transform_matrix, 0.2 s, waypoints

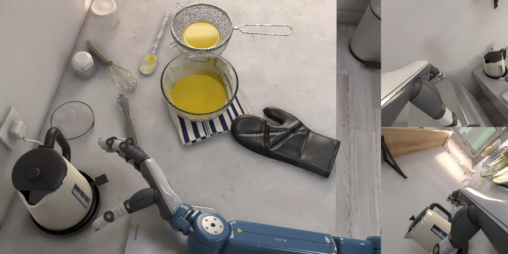R 936 -381 158, 98 17 -9, 18 -98 9, 136, tips 21 -31 166, 30 162 169, 6 163 169, -18 163 165, -40 158 138. L 856 -11 506, 0 0 -100, -100 0 0, 136, tips 21 15 175, 30 -148 177, 6 -149 178, -18 -150 173, -40 -147 146. Camera 673 -69 1052, 8 -48 -87, -99 -17 0
right matrix: 0.070 0.178 0.982 0.936 0.104 -0.980 0.170 -0.381 0.992 0.090 -0.087 0.158; gripper: 0.136; thumb: 0.021 -0.031 0.166; index: 0.030 0.162 0.169; middle: 0.006 0.163 0.169; ring: -0.018 0.163 0.165; little: -0.040 0.158 0.138
left matrix: 0.000 -1.000 -0.002 0.856 -1.000 0.000 0.002 -0.011 -0.002 0.002 -1.000 0.506; gripper: 0.136; thumb: 0.021 0.015 0.175; index: 0.030 -0.148 0.177; middle: 0.006 -0.149 0.178; ring: -0.018 -0.150 0.173; little: -0.040 -0.147 0.146

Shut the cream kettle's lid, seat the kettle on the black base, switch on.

right matrix: 0.072 0.177 0.982 0.950 0.103 -0.980 0.169 -0.377 0.992 0.089 -0.089 0.158; thumb: 0.021 -0.029 0.167; index: 0.030 0.157 0.172; middle: 0.006 0.158 0.172; ring: -0.018 0.158 0.168; little: -0.040 0.154 0.141
left matrix: 0.000 -1.000 -0.002 0.856 -1.000 0.000 0.001 -0.011 -0.001 0.002 -1.000 0.506
